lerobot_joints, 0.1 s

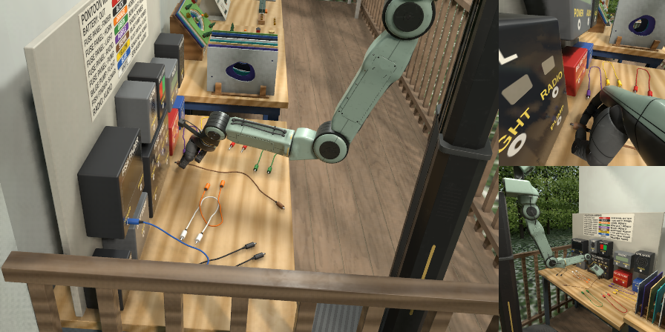R joints 0 12 81 -25 -65 95, 690 -56 35, 44 25 -86, 21 -96 -17, 1, tips 23 41 129, 25 67 131, 8 54 77, -13 51 67. Torso joints 695. Base. Camera 130 1264 964, 20 -82 -54, -96 -28 6
{"j1.pos": -0.4, "j2.pos": 12.4, "j3.pos": 81.3, "j4.pos": -25.0, "j5.pos": -65.1, "j6.pos": 95.2, "grip.pos": 1, "thumb_x.pos": 23.3, "thumb_y.pos": 40.7, "thumb_z.pos": 128.6, "index_x.pos": 24.7, "index_y.pos": 67.5, "index_z.pos": 130.9, "middle_x.pos": 8.1, "middle_y.pos": 54.1, "middle_z.pos": 76.5, "ring_x.pos": -13.4, "ring_y.pos": 51.1, "ring_z.pos": 67.4, "t1.pos": 694.5, "forward.pos": 0.0, "left.pos": 0.0, "turn_left.pos": 0.0}

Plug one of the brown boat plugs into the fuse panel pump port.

{"j1.pos": -1.0, "j2.pos": 14.9, "j3.pos": 78.9, "j4.pos": -25.4, "j5.pos": -67.3, "j6.pos": 94.6, "grip.pos": 0, "thumb_x.pos": 24.3, "thumb_y.pos": 45.2, "thumb_z.pos": 126.6, "index_x.pos": 24.6, "index_y.pos": 63.2, "index_z.pos": 128.6, "middle_x.pos": 8.1, "middle_y.pos": 54.1, "middle_z.pos": 76.6, "ring_x.pos": -13.4, "ring_y.pos": 51.1, "ring_z.pos": 67.5, "t1.pos": 694.5, "forward.pos": 0.0, "left.pos": 0.0, "turn_left.pos": 0.0}
